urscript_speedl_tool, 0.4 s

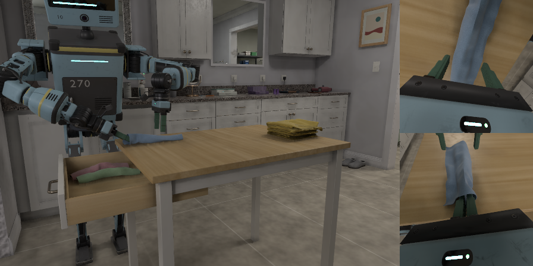R -307 233 1127, 81 51 29, 45 -22 -87, 4. L -183 194 1192, -8 100 -2, -46 -1 89, 74. Base. Camera 1017, 0 18 98, 100 1 0

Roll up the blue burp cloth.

speedl(in_tool([0.000, 0.000, 0.000, 0.00, 0.00, 0.00]), a=5) # right
rq_move(248) # right
speedl(in_tool([-0.047, -0.012, 0.025, 0.00, 0.04, 0.00]), a=5) # left
rq_move(97) # left
set_base([0.000, 0.000, 0.000])
